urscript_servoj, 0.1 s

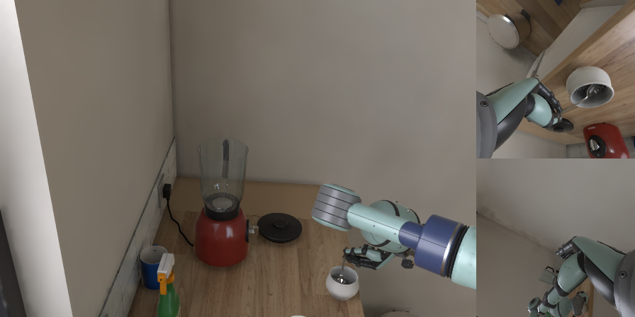R joints 42 24 0 129 -91 71 -89, 421 -81 1398, -30 95 8, 95 31 -9, 96, tips 15 -12 123, 21 106 124, 4 106 125, -13 107 122. L joints 86 56 -121 123 31 -100 -16, 449 412 992, 28 95 -9, -30 18 94, 0, tips 15 -41 124, 23 -53 125, 6 -53 125, -10 -43 56. Torso joints 508. Camera -649 676 1876, 88 5 -48, 7 -100 3
servoj([0.7379, 0.4136, 0.0015, 2.2557, -1.5847, 1.2467, -1.5599]) # right
rq_move(0) # right
set_thumb([0.015, -0.012, 0.123]) # right
set_index([0.021, 0.106, 0.124]) # right
set_middle([0.004, 0.106, 0.125]) # right
set_ring([-0.013, 0.107, 0.122]) # right
servoj([1.5048, 0.9754, -2.1056, 2.1521, 0.5461, -1.7452, -0.2878]) # left
rq_move(255) # left
set_thumb([0.015, -0.041, 0.124]) # left
set_index([0.023, -0.053, 0.125]) # left
set_middle([0.006, -0.053, 0.125]) # left
set_ring([-0.010, -0.043, 0.056]) # left
set_torso([0.508])

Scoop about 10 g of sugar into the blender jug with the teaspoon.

servoj([1.5142, 0.9215, -2.0866, 2.0645, 0.6904, -1.7443, -0.4171]) # left
set_thumb([0.015, -0.055, 0.118]) # left
set_index([0.022, -0.045, 0.122]) # left
set_middle([0.006, -0.046, 0.121]) # left
set_ring([-0.010, -0.042, 0.056]) # left
